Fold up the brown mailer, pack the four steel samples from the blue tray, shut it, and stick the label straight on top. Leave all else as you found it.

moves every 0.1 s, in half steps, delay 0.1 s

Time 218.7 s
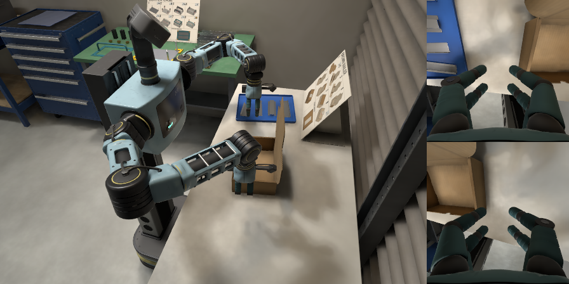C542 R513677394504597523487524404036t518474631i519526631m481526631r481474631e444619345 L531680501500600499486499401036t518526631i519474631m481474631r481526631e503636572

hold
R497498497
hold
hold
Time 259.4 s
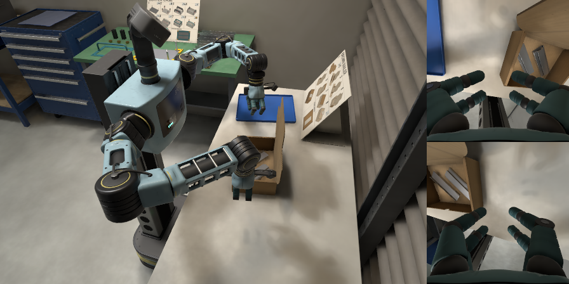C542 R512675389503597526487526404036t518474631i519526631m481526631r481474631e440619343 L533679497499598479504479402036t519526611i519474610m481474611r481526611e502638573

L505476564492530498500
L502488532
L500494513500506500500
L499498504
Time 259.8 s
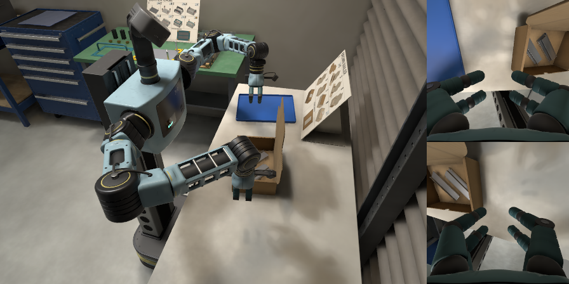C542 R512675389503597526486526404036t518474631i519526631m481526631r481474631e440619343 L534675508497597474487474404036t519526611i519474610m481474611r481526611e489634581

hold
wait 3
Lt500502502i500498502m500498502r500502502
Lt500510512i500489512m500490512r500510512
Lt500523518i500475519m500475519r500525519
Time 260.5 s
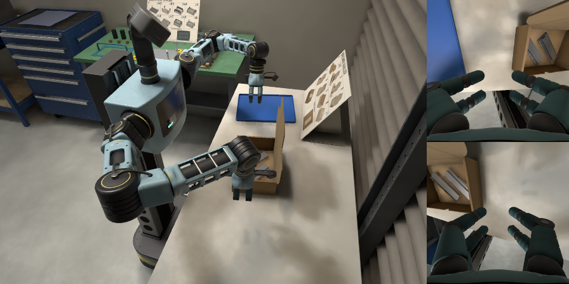C542 R512675389503597526487526404036t518474631i519526631m481526631r481474631e440619343 L534675508496597475486474404042t519530615i519471614m481471614r481529614e489634581

Lt500531517i500467518m500467518r500533518
Lt500526509i500471510m500471510r500529510
Lm500481503r500519503
Lt500508500i500491500
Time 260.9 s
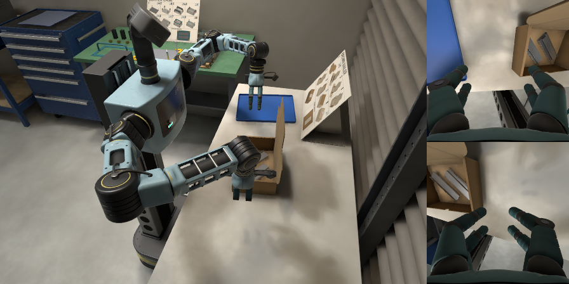C542 R512675389503597526487526404036t518474631i519526631m481526631r481474631e440619343 L534675508496597475486474404105t519560631i519440631m481439631r481560631e489634581

hold
hold
R498490499t500503499i500496499m500496499r500504499 L498490499t500488500i500513500m500512500r500488500
R498484499t500510497i500485496m500484496r500515496 L498484499t500488500i500513500
R498484499t500504499i500494499m500493499r500506499 L498484499t500489500i500512500r500489500
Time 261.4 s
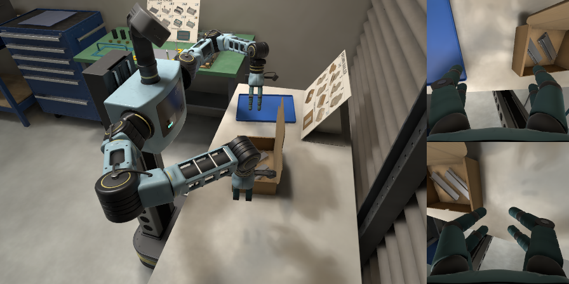C542 R512675389503597526486526404032t518475631i519524631m481524631r481476630e440619343 L534675508496597474486474404104t518559632i519440631m481439632r481561632e490634581

Rt500511497i500484495m500483495r500516495 Lt500490499i500511499m500509499r500490499
Rt500496502i500506502m500507502r500494502 Lt500489500i500512500m500510500r500489500
Rt500496502m500508502 Lt500489500i500512500m500511500r500489500
Lt500488500i500513500m500511500r500488500
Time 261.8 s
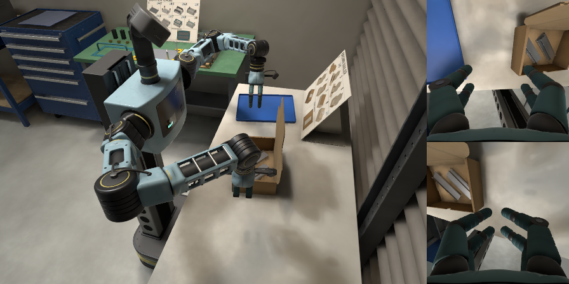C542 R512673389503597526486526404013t518483629i519513628m481512628r481487628e440618343 L534673508496597474486474404080t519548631i519452631m481449631r481549631e490634581

Lt500488500i500512500m500511500r500489500
Lt500488500i500512500m500511500r500489500
Lt500488500i500512500m500511500r500488500 B499499505
Lt500493500i500511500m500512500r500488500 B497494519
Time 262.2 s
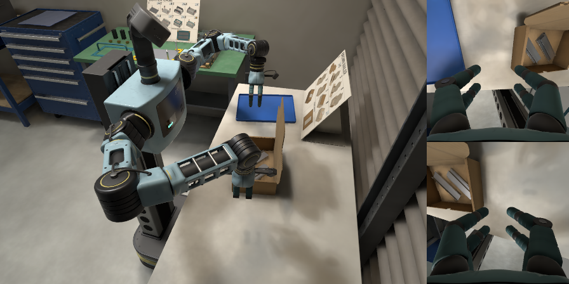C542 R512673389503597526487526404029t518477631i519522631m481522631r481477631e440618343 L534673508496597474486474404048t519531631i519467631m481464632r481535631e489634581

Lt500495500i500505500m500512500r500490500 B494489538
Lt500496500i500505500m500506500r500494500 B492485551
Lt500499499i500501499m500502499r500498499 B492485553
Lt500494499i500510498m500508498r500492498 B493487545
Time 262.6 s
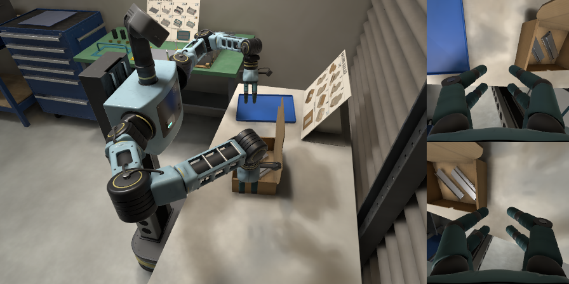C542 R516673396500597526497526403029t518477631i519523631m481523631r481477631e452618342 L525673516499597474497474403033t519524631i519475631m481474632r481525631e470634584

Lt500499500i500501500m500502500r500499500 B496492528
hold
hold
Lr500501500
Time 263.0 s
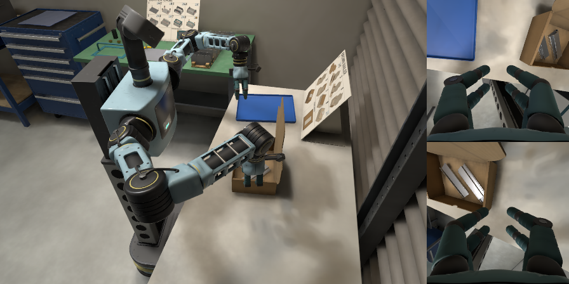C542 R519673400498597526504526404029t518477631i519523631m481523631r481477631e457618342 L519673520501597474504474403028t519522631i519478631m481477631r481522631e463634585

hold
hold
hold
hold
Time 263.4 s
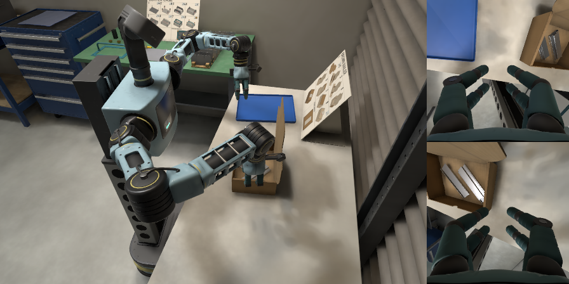C542 R519673400499597526504526404029t518477631i519523631m481523631r481477631e456618342 L520673521501597474504474403029t519523631i519477631m481477631r481523631e463634585

hold
hold
hold
R500470506498504499500 L499504483500502500500
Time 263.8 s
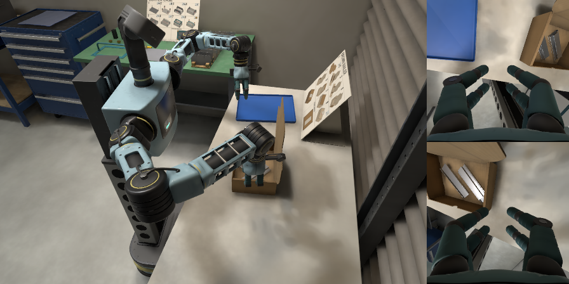C542 R519673400499597526504526404029t518477631i519523631m481523631r481477631e456618342 L520673521501597474504474403030t519523631i519477631m481477631r481523631e463634585

R502434513496508499500 L503512465500504500500
R507384525492516499500 L505524439500508500500
R511350533489520501500e523432541 L507534418500510500500
R513342538489520501500e528424551 L510542396501512498500
